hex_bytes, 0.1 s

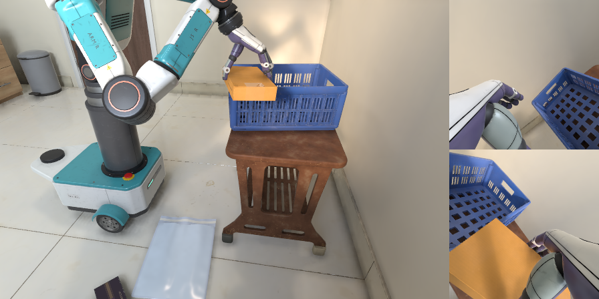R 65 224 726, -7 100 -5, 99 7 13, 93, tips 16 -15 120, 21 106 118, 4 104 123, -13 105 119, -28 98 101. L 151 7 1111, 0 100 0, -99 0 16, 93, tips 15 10 122, 21 -103 119, 4 -105 123, -13 -106 119, -28 -102 98. Camera 897, 0 54 84, 100 0 0

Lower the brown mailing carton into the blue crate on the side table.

8D08CC7BD80380A81706D800800800800800800800800800800800800800800800800801800800800800000800800800800800800800800800800800800800800800
